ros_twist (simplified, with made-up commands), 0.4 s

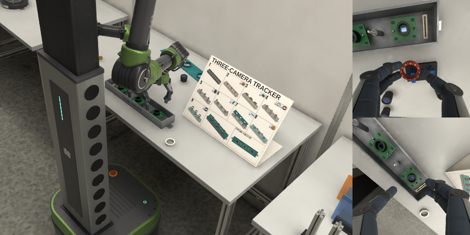R 210 -122 102, 0 0 -100, 79 -61 0, 59, tips 0 -39 145, 12 37 147, -12 38 147. L 296 133 78, 1 -1 -100, 22 98 -1, 35, tips 0 26 145, 12 -26 146, -12 -26 146. Base. Camera -754 -1090 1123, 58 51 -63, 70 -71 8

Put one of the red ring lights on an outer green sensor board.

right_twist: {linear: {x: 0.000, y: 0.001, z: 0.000}, angular: {x: 0.00, y: 0.00, z: 0.00}}
right_gripper: {position: 0.060}
right_thumb: {thumb_x: 0.000, thumb_y: 0.000, thumb_z: 0.000}
right_index: {index_x: 0.000, index_y: 0.000, index_z: 0.000}
right_middle: {middle_x: 0.000, middle_y: 0.000, middle_z: 0.000}
left_twist: {linear: {x: -0.139, y: -0.007, z: -0.047}, angular: {x: -0.01, y: 0.00, z: 0.03}}
left_gripper: {position: 0.020}
left_thumb: {thumb_x: 0.000, thumb_y: 0.000, thumb_z: 0.000}
left_index: {index_x: 0.000, index_y: 0.000, index_z: 0.000}
left_middle: {middle_x: 0.000, middle_y: 0.000, middle_z: 0.000}
cmd_vel: {linear: {x: 0.000, y: 0.000}, angular: {z: 0.000}}
